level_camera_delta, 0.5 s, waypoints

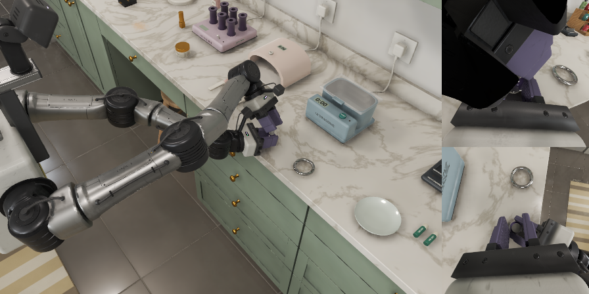R 134 850 853, 50 71 -49, -57 -16 -81, 27. L 131 902 851, 94 17 30, 30 0 -95, 27. Base. Camera 927, -2 74 67, 100 3 0

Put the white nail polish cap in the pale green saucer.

R497499501489540465473 L500500500500500500473
